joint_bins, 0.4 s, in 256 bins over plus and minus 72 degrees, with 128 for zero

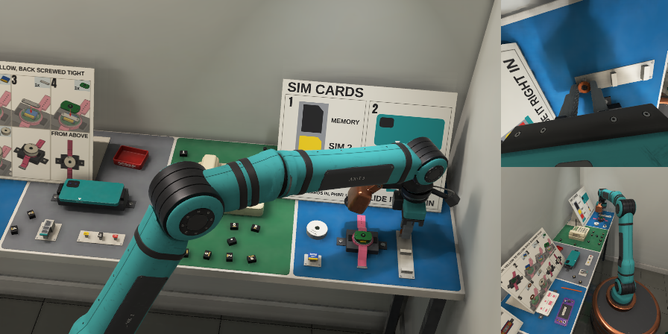R joints 37 24 80 0 76 -151, 728 -498 28, 0 0 -100, -91 -41 0, 23. Camera -457 -722 1312, 63 35 -69, 50 -86 2

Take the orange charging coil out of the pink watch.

128 128 128 128 128 128 46
